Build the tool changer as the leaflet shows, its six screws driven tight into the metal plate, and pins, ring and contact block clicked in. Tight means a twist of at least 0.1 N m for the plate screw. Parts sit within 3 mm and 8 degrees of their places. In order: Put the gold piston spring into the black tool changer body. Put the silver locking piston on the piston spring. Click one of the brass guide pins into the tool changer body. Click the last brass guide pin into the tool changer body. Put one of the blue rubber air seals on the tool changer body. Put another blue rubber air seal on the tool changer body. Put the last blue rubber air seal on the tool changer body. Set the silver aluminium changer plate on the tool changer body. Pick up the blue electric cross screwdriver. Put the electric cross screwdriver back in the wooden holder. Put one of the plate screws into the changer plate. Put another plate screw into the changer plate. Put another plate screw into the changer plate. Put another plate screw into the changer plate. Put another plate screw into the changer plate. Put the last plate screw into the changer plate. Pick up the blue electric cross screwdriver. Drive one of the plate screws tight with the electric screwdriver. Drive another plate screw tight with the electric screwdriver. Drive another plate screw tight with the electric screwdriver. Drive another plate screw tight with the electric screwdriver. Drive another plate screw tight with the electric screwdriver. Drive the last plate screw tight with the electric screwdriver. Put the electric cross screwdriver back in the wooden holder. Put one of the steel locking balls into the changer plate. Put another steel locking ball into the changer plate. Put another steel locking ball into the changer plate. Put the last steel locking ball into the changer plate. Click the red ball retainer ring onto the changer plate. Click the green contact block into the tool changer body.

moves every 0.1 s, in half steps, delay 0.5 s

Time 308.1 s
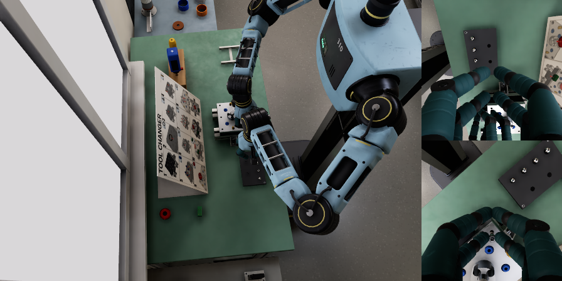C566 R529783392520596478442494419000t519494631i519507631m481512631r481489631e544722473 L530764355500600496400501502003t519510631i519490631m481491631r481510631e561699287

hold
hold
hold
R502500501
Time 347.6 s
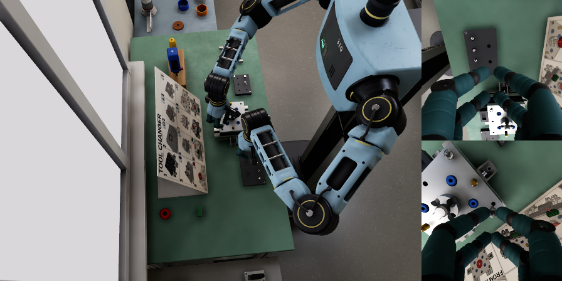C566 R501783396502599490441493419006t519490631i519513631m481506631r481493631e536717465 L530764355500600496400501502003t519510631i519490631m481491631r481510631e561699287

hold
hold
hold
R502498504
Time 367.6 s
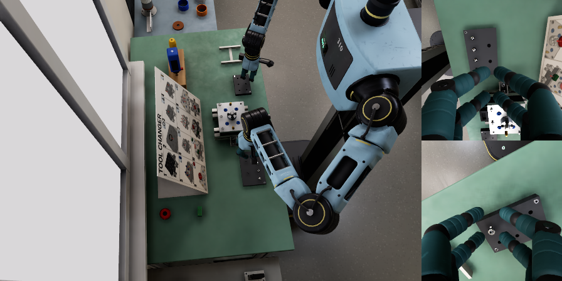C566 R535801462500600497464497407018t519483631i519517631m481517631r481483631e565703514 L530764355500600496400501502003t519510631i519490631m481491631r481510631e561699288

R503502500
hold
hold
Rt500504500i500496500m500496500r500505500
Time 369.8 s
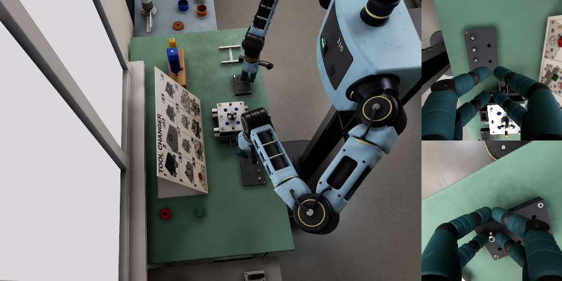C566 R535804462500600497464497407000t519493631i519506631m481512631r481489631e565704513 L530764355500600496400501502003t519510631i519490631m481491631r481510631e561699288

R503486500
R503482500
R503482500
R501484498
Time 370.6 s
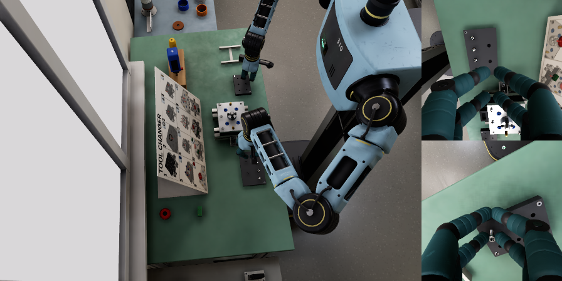C566 R535801462500600497465497407000t519494631i519507631m481512631r481489631e565702514 L530764355500600496400501502003t519510631i519490631m481491631r481510631e561699288

hold
R502490497
R502480494
R502460491
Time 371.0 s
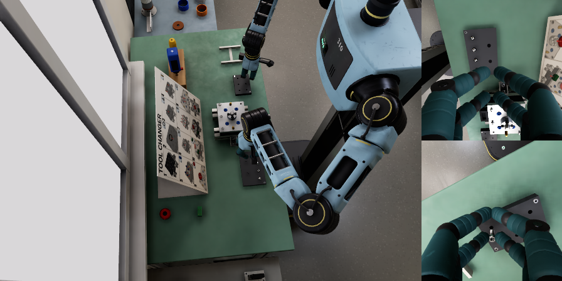C566 R534799462500600497464497407000t519494631i519507631m481512631r481489631e566701515 L530764355500600496400501502003t519510631i519490631m481491631r481510631e561699288

R501444486498500499500
R500434480500500497500e493472510
R498430473498500496500
R494438458
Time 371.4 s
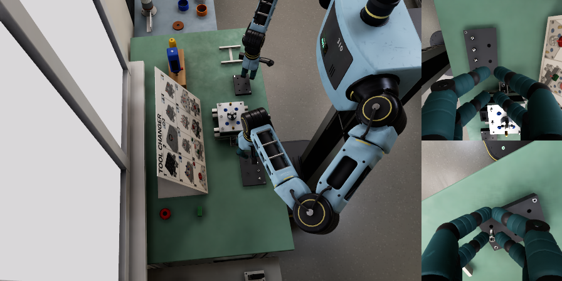C566 R534798462500600497464497407000t519494631i519507631m481512631r481489631e566701515 L530764355500600496400501502003t519510631i519490631m481491631r481510631e561699288

R494450441498500496500
R492468424498500496500
R487482418498500496500
R487492413497500498500
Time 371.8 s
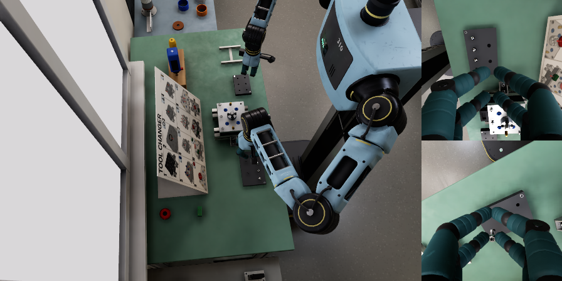C566 R534787459501600497464497407000t519494631i519507631m481512631r481489631e565697517 L530764355500600496400501502003t519510631i519490631m481491631r481510631e561699288

R490498413497500498500
R492498414497500498500
R489498417
R490500423
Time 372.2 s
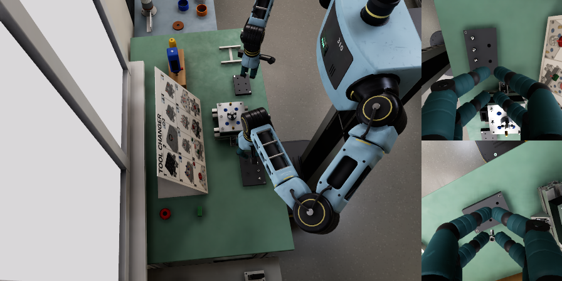C566 R532781447503600495464497407000t519494631i519507631m481512631r481489631e560701513 L530764355500600496400501502003t519510631i519490631m481491631r481510631e561699288

R491506428
R494512441
R496518455
R499516472
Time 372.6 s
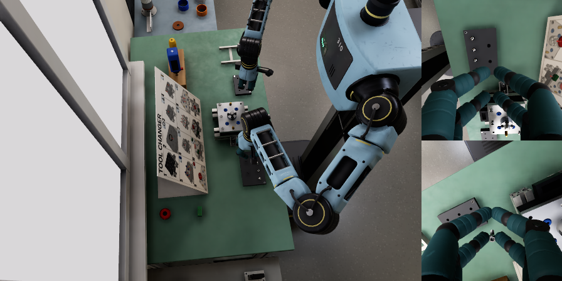C566 R530781432505600494464496407000t519494631i519507631m481512631r481489631e553709503 L530764355500600496400501502003t519510631i519490631m481491631r481510631e561699288

R499512484
R500506493
hold
hold
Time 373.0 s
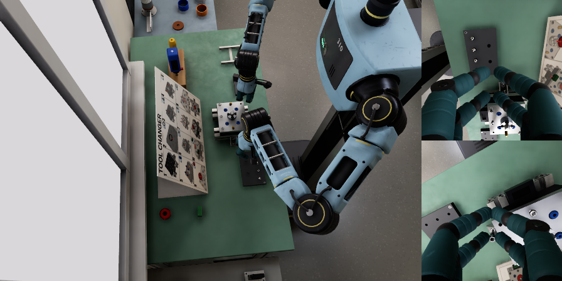C566 R528782421505600494464496407000t519494631i519507631m481512631r481489631e548715494 L530764355500600496400501502003t519510631i519490631m481491631r481510631e561699288

hold
R503502502
R503504502
R502506504
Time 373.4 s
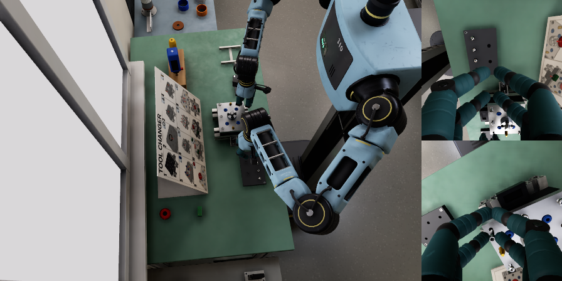C566 R528784419505600494464496407000t519494631i519507631m481512631r481489631e548716491 L530764355500600496400501502003t519510631i519490631m481491631r481510631e561699288

R502504504
hold
hold
hold
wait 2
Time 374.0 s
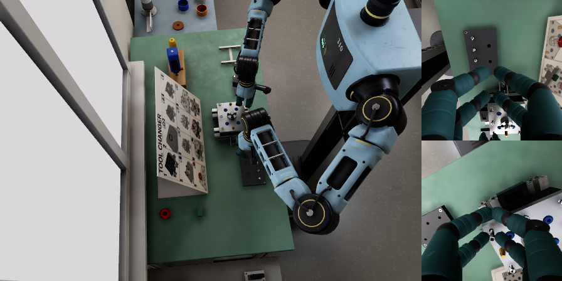C566 R528785419505600494464496407000t519494631i519507631m481512631r481489631e548716492 L530764355500600496400501502003t519510631i519490631m481491631r481510631e561699288

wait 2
R503500500
R504504501
R503506502
R503508502
R502506501
R503506500
R503504500
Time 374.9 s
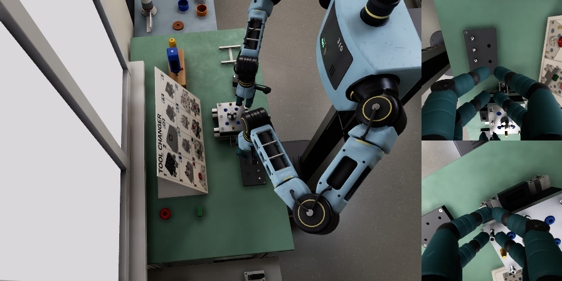C566 R528785419505600494464496407000t519494631i519507631m481512631r481489631e548716492 L530764355500600496400501502003t519510631i519490631m481491631r481510631e561699288

hold
hold
R502500501
hold
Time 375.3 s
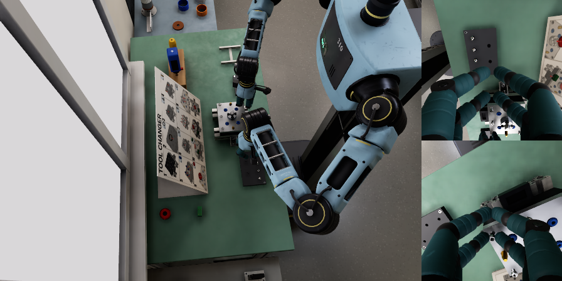C566 R528787420505600494464496407000t519494631i519507631m481512631r481489631e549716492 L530764355500600496400501502003t519510631i519490631m481491631r481510631e561699288

hold
hold
hold
R500500503
hold
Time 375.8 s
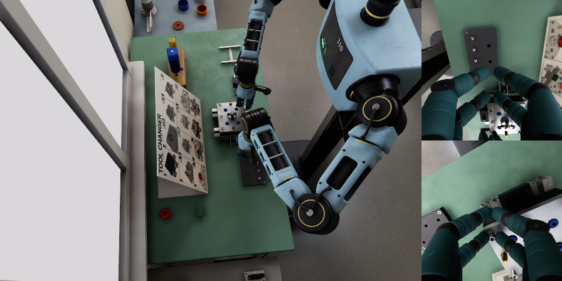C566 R528787419505600494464496407000t519494631i519507631m481512631r481489631e549717492 L530764355500600496400501502003t519510631i519490631m481491631r481510631e561699288

hold
Rm500494498
Rt500501499i500497499m500495499r500504499
Rt500496500i500503500m500499500r500499500
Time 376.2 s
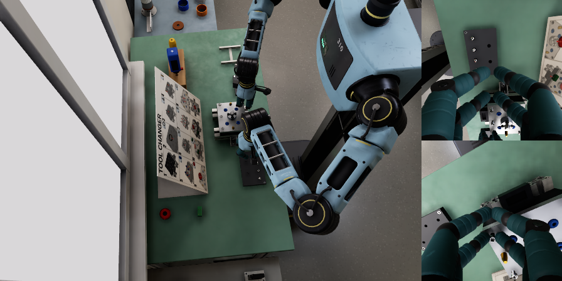C566 R528787419505600494464496407000t519494631i519507631m481512631r481490631e549717492 L530764355500600496400501502003t519510631i519490631m481491631r481510631e561699288

Rt500491500i500508500m500503500r500495500
Rt500490500i500510500m500504499r500493500
Rm500504499r500494500
hold
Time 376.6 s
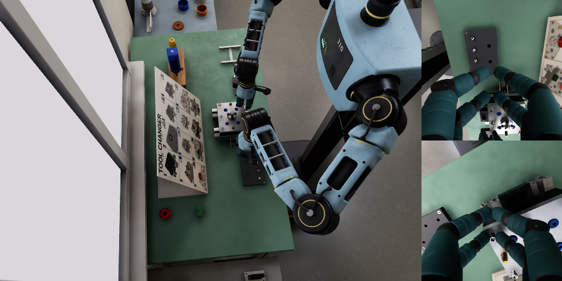C566 R528787420505600494464496407000t519494631i519507631m481512631r481490631e549716492 L530764355500600496400501502003t519510631i519490631m481491631r481510631e561699288

Rm500501500
hold
hold
hold
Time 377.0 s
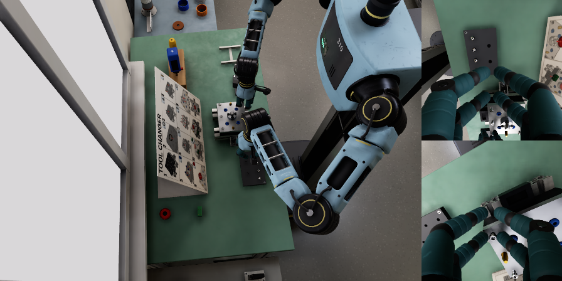C566 R528787420505600494464496407013t519485631i519514631m481515631r481485631e549716492 L530764355500600496400501502003t519510631i519490631m481491631r481510631e561699288

R504486501
R503470502
R496444509e488476516
R484426518500502500500
R464420538500506500500
R446424555502510501500
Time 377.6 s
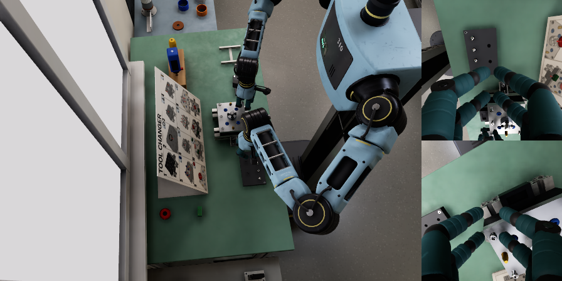C566 R528786420505600494464496407018t519483631i519517631m481517631r481483631e549716492 L530764355500600496400501502003t519510631i519490631m481491631r481510631e561699288

R434430568502514501500
R430434573503516502500
R429440574503516502500
R428444573503514502500
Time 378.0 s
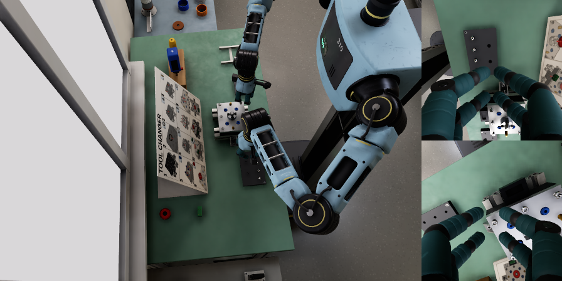C566 R526776423504600493463495407018t519483631i519517631m481517631r481483631e547711496 L530764355500600496400501502003t519510631i519490631m481491631r481510631e561699288

R424442568503514502500
R420442563503514502500
R412444554503516502500
R404446545503516502500
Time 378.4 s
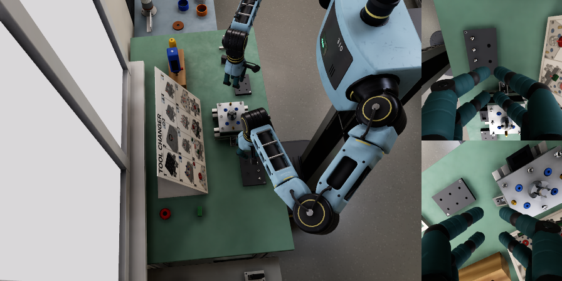C566 R514764435503600494455496411018t519483631i519517631m481517631r481483631e548703503 L530764355500600496400501502003t519510631i519490631m481491631r481510631e561699287

R396448539503516502500
R392448534503514502500
R392456531503512502500
R394466531503510502500e451482456
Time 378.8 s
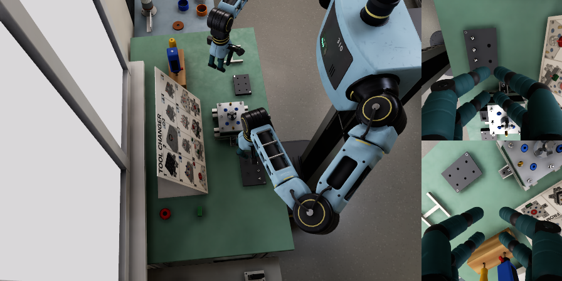C566 R500754446501600495447497415018t519483631i519517631m481517631r481483631e547697506 L530764355500600496400501502003t519510631i519490631m481491631r481510631e561699287

R400482527
R404492521
R416498515502500504500
R432500511
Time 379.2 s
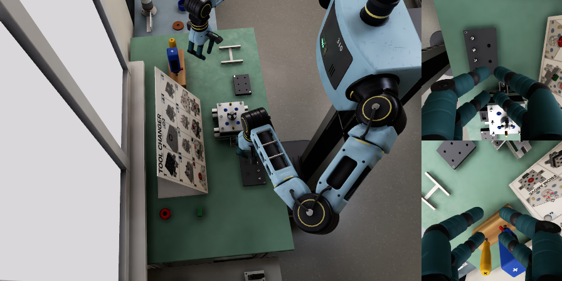C566 R481746453501600496440497420018t519483631i519517631m481517631r481483631e541695501 L530764355500600496400501502003t519510631i519490631m481491631r481510631e561699287

R452502507
R472502504
R488500503
R496500502
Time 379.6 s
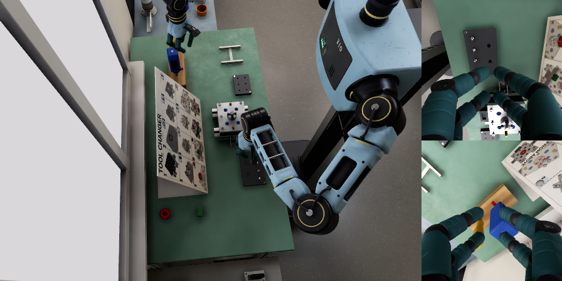C566 R464743457501600497438498422018t519483631i519517631m481517631r481483631e532692492 L530764355500600496400500502003t519510631i519490631m481491631r481510631e561699287

hold
hold
hold
hold
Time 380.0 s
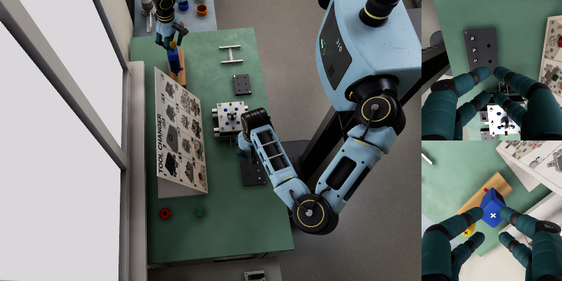C566 R457744459500600497438498421018t519483631i519517631m481517631r481483631e529691487 L530764355500600496400501502003t519510631i519490631m481491631r481510631e561699287

hold
R504498498
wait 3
R503506500t500487500i500513500m500513500r500488500
R503514500t500486500i500514500m500514500r500486500
R502532497500498500500
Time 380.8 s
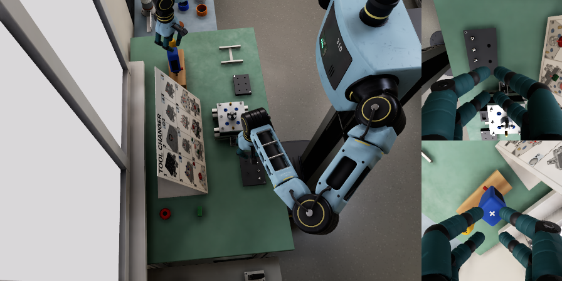C566 R457744458499600498438498421018t519483631i519517631m481517631r481483631e529691487 L530764355500600496400501502003t519510631i519490631m481491631r481510631e561699287

R502546494500496500500t500495500
R501556496499496502500i500503500
R501562498499496502500
R502566501
R503566502
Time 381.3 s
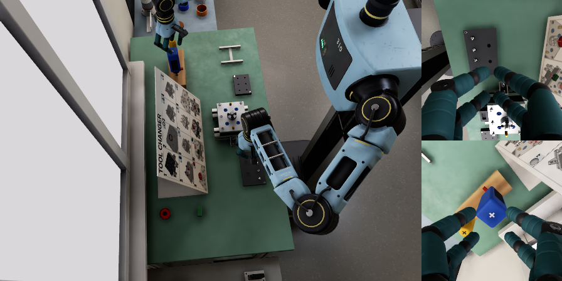C566 R456746458499600498438498421042t519470631i519528631m481529631r481471631e529692486 L530764355500600496400501502003t519510631i519490631m481491631r481510631e561699287

R504562501
R506556499
R504548501
R503540502
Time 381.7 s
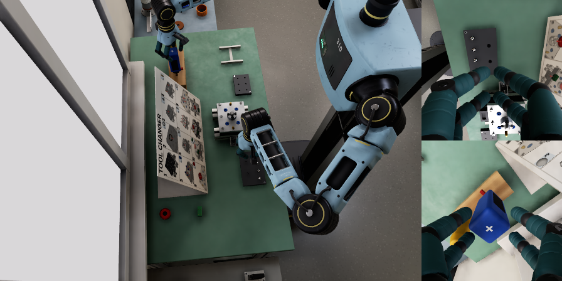C566 R456757458499600497440497420046t519469631i519531631m481531631r481469631e529696483 L530764355500600496400501502003t519510631i519490631m481491631r481510631e561699287

R503528502
R504516501
hold
hold
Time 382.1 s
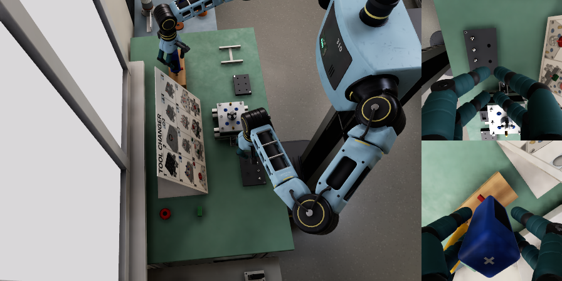C566 R456767458499600497440497420046t519469631i519531631m481531631r481469631e529700480 L530764355500600496400501502003t519510631i519490631m481491631r481510631e561699287

hold
hold
R504500501
hold
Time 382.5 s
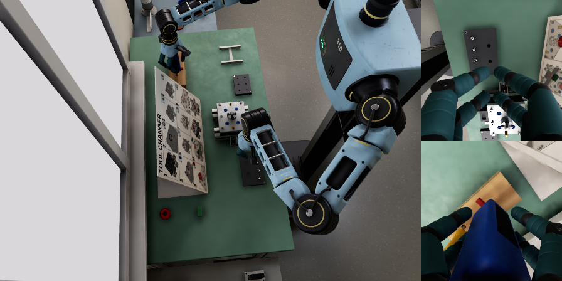C566 R456772458499600497440497420046t519469631i519531631m481531631r481469631e529701479 L530764355500600496400501502003t519510631i519490631m481491631r481510631e561699287

R504502501
R504502501
R504504501
R503504500
R502504501
R502504501
R503504500
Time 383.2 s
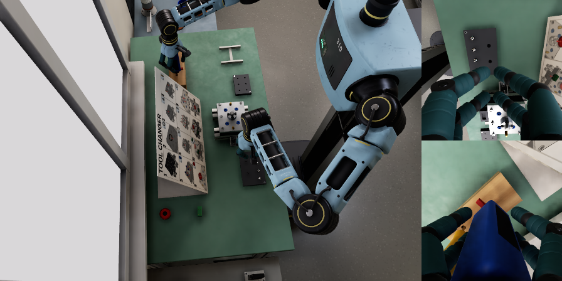C566 R457772458499600497440497420046t519469631i519531631m481531631r481469631e529702479 L530764355500600496400501502003t519510631i519490631m481491631r481510631e561699287

R503506500
R503506500
R503506500
R503506500
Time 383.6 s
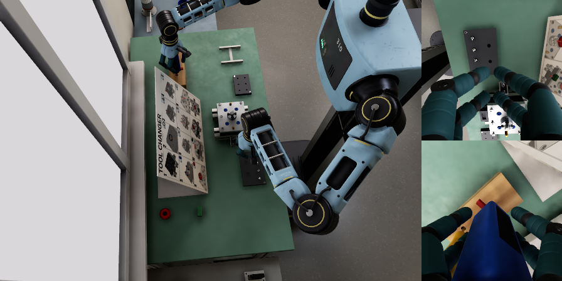C566 R457773458499600497440497420046t519469631i519531631m481531631r481469631e529702478 L530764355500600496400501502003t519510631i519490631m481491631r481510631e561699287

R503498500
hold
hold
hold
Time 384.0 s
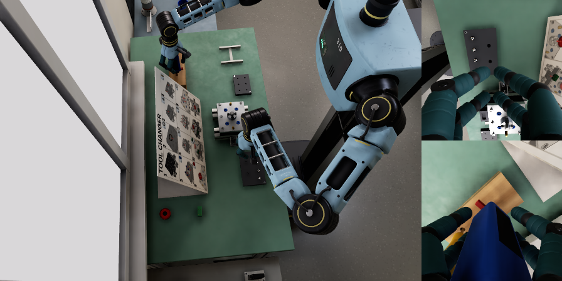C566 R456774458499600497440497420046t519469631i519531631m481531631r481469631e529702477 L530764355500600496400501502003t519510631i519490631m481491631r481510631e561699287

hold
hold
hold
R503498500
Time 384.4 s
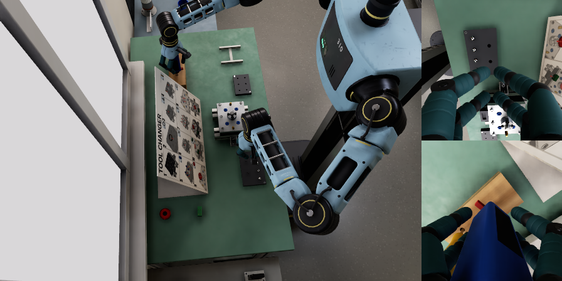C566 R456774458499600497440497420046t519469631i519531631m481531631r481469631e529702477 L530764355500600496400501502003t519510631i519490631m481491631r481510631e561699287

R503498500500498500500
R503498500500492500500
R503498500500484500500
R502498501500476500500
R502498501500470500500
R503498500500470500500
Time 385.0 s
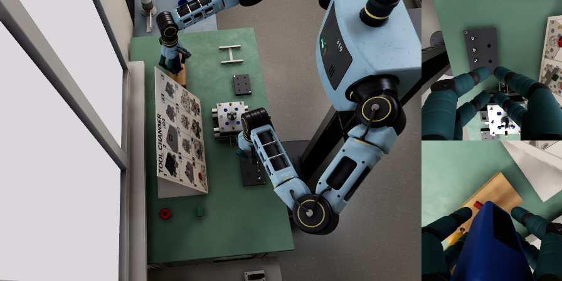C566 R456774458499600497440497420046t519469631i519531631m481531631r481469631e529702477 L530764355500600496400501502003t519510631i519490631m481491631r481510631e561699287

R503498500500474500500
hold
hold
hold
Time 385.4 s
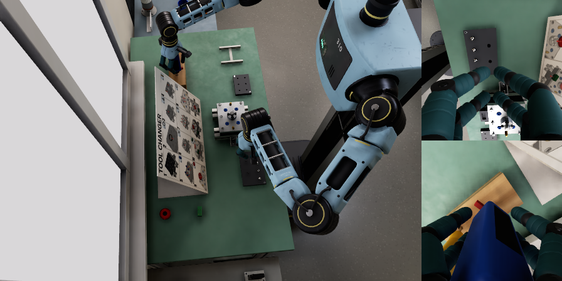C566 R456774458500600497449497414046t519469631i519531631m481531631r481469631e529702477 L530764355500600496400501502003t519510631i519490631m481491631r481510631e561699287

hold
Rt500505500i500495500m500495500r500505500
hold
Rt500505500r500505500
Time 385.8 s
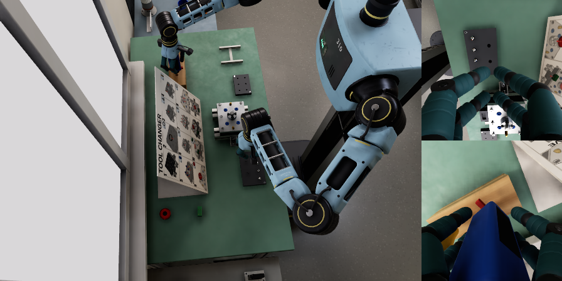C566 R456774458500600497461497408046t519469631i519531631m481531631r481469631e529702477 L530764355500600496400501502003t519510631i519490631m481491631r481510631e561699287

Rt500505500i500495500m500495500r500505500
Rt500505500i500495500m500495500r500505500
Rt500505500m500495500r500505500
Rt500505500i500496500m500495500r500505500
Rt500499500i500496500m500495500r500505500
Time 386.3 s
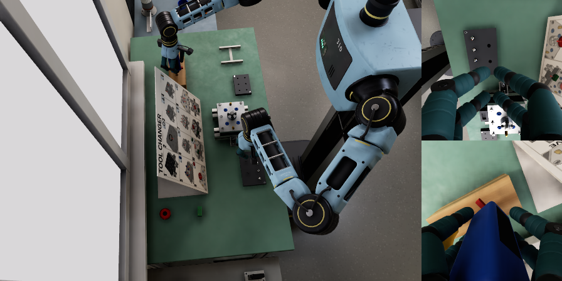C566 R456774458500600497461497408039t519473631i519528631m481528631r481472631e529702477 L530764355500600496400501502003t519510631i519490631m481491631r481510631e561699287

Rt500499500i500496500m500495500r500505500
Rt500501500i500499500m500499500r500501500
Rt500514495i500484494m500484494r500517493
R504500501t500523491i500472487m500471486r500530485
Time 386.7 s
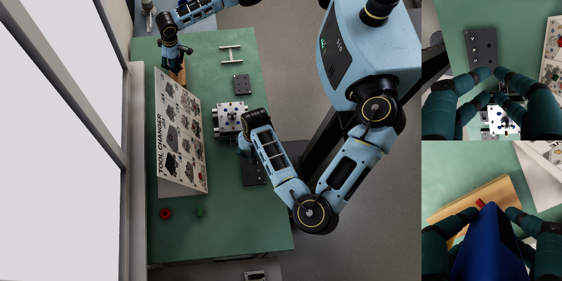C566 R456774458500600497461498408029t519478631i519523631m481522631r481477631e529702477 L530764355500600496400501502003t519510631i519490631m481491631r481510631e561699287

Rt500523490i500469484m500469484r500532483
hold
Ri500469484m500470484r500530484
Rr500531483
Rt499521491i500468483m500469483r500532483
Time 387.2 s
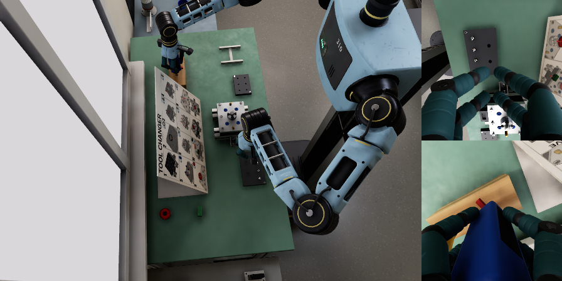C566 R456774458500600497461498408023t519480630i519520631m481519631r481481631e529702477 L530764355500600496400501502003t519510631i519490631m481491631r481510631e561699287

Rm500468482r500532482
Rt499522490i500467481r500533481
Ri500466481m500467481r500534481
Rt499523489i500465480m500466480r500534480
Rr500535479
Rt499524489i500464479m500465479r500536479
Rt499524488i500463478m500464478r500536478
hold
Rt499525488i500462477m500463477r500537477
R504496501i500462476m500462476r500538476
Rt499526487i500461475m500462475r500539475
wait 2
R506486499
R506472499
R503450500
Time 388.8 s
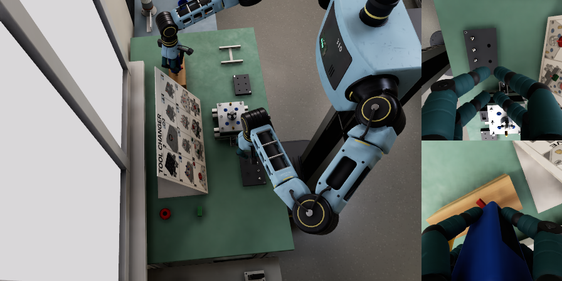C566 R456774458500600497461498408020t519482630i519518630m481517630r481483630e529702477 L530764355500600496400501502003t519510631i519490631m481491631r481510631e561699287

R503432500
R501412498
R502402497
R508400493
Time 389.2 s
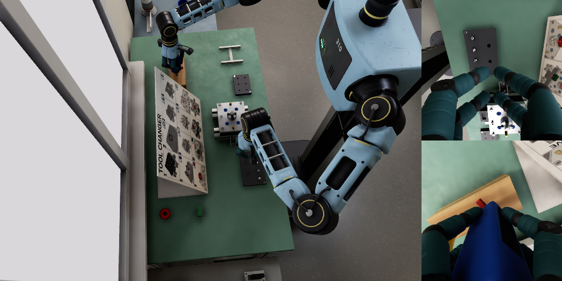C566 R456773458500600497461497408020t519482630i519518630m481517630r481483630e529702479 L530764355501600496400501502003t519510631i519490631m481491631r481510631e561699287

R515404486
R530420473
R546438459e504484521
R562462447
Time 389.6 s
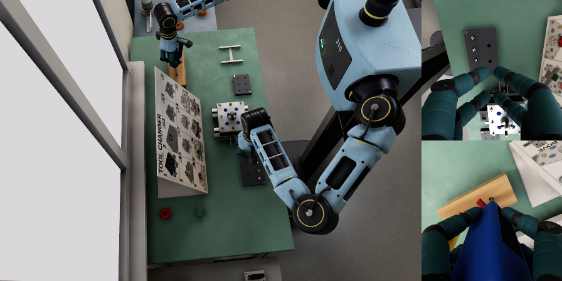C566 R456759458500600497461497408020t519482630i519518630m481517630r481483630e529698483 L530764355501600496400501502003t519510631i519490631m481491631r481510631e561699287

R572480441
R577492438
R578498436
R578500433
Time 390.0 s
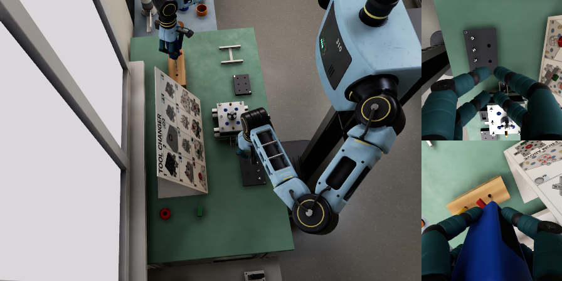C566 R460745454499600497461497408020t519483630i519518630m481517630r481483630e530694488 L530764355501600496400501502003t519510631i519490631m481491631r481510631e561699287

R578502433
R576500435
R576500435i501460474m501462474r501539474
R575498436
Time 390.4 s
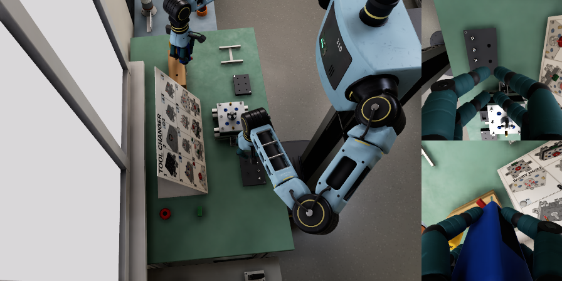C566 R472743443499600498461498408020t519483630i519518630m481517630r481483630e533695491 L530764355501600496400501502003t519510631i519490631m481491631r481510631e561699287

R575496436
R576494435
R578492433
R579494431e488512466
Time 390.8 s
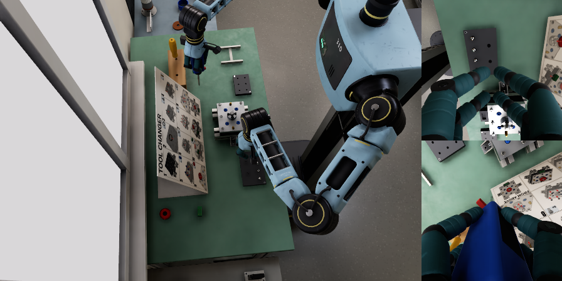C566 R485744432499600498461498408019t519483630i519518630m481517630r481483630e534698491 L530764355501600496400501502003t519510631i519490631m481491631r481510631e561699287

R579496431
R576498432
R573500432
R570500433e483502450
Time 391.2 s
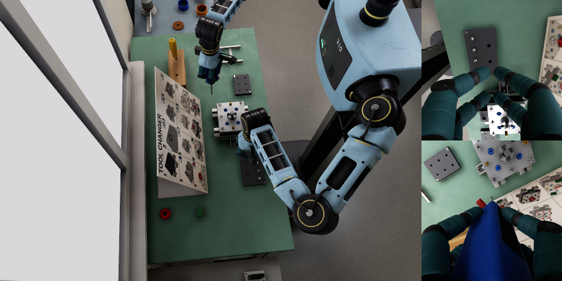C566 R497743421499600498461497408019t519483630i519518630m481517630r481483630e533701487 L530764355501600496400501502003t519510631i519490631m481491631r481510631e561699287

R569504434i501461474m501462474r501539474e480496450
R564510438
R560520447i501461474m501462474r501539474
R548528459i501461474m501462474r501539474
